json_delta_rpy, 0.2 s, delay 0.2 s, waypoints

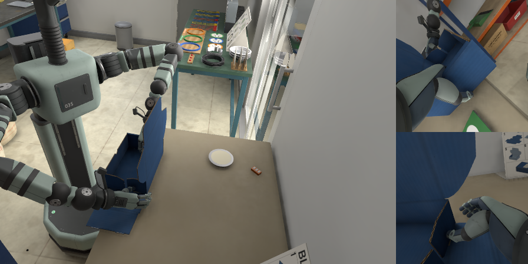R 558 -60 854, -20 82 -53, 97 24 1, 54, tips 12 7 105, 18 73 105, 3 73 105, -10 74 102. L 384 118 834, 1 -2 -100, -48 88 -2, 18, tips 13 -23 105, 17 -55 104, 3 -53 104, -10 -50 102. Base. Camera 1037 -448 1628, -44 65 -62, 78 61 9

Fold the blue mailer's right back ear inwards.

{"right": {"position": {"x": -10.7, "y": 27.0, "z": 6.6}, "rotation": {"roll": 0.0, "pitch": 0.1, "yaw": 2.7}, "grip": 0.68, "thumb": {"thumb_x": 0.6, "thumb_y": -0.1, "thumb_z": -0.2}, "index": {"index_x": 0.0, "index_y": -1.6, "index_z": 0.0}, "middle": {"middle_x": 0.0, "middle_y": -1.4, "middle_z": 0.0}, "ring": {"ring_x": 0.0, "ring_y": -2.1, "ring_z": 0.0}}, "left": {"position": {"x": -2.1, "y": 2.9, "z": -9.3}, "rotation": {"roll": 0.7, "pitch": 0.7, "yaw": 0.8}, "grip": 0.04, "thumb": {"thumb_x": 0.5, "thumb_y": -7.5, "thumb_z": -1.7}, "index": {"index_x": -0.1, "index_y": 2.9, "index_z": 0.0}, "middle": {"middle_x": 0.0, "middle_y": -0.3, "middle_z": 0.2}, "ring": {"ring_x": 0.0, "ring_y": -0.2, "ring_z": 0.0}}, "base": {"forward": 0.0, "left": 0.1, "turn_left": 0.0}}
